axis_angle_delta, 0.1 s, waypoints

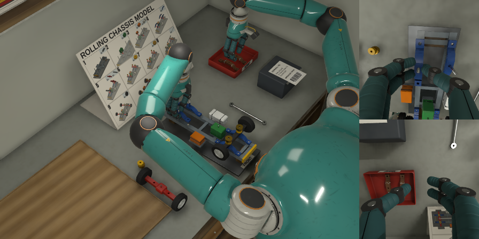R 546 -329 142, 0 0 -100, -8 100 0, 27, tips 0 -23 145, 12 21 147, -12 22 147. L 528 -12 103, 0 5 -100, 8 -100 -5, 8, tips 0 12 145, 12 -13 146, -12 -13 146. Base. Camera -257 808 1315, 46 -49 -74, -73 -68 -1

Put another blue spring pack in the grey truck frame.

right position: 0.0 0.0 -0.1; gripper: 2.7; thumb: 0.0 0.1 0.0; index: 0.0 0.1 0.0; middle: 0.0 0.1 0.0
left position: 0.0 0.0 -1.5; rotation: -0.44 0.89 -0.12 0.1; gripper: 0.0; thumb: 0.0 -2.1 -1.1; index: 0.0 1.7 -0.8; middle: 0.0 1.9 -0.9
base: 0.0 0.0 0.0
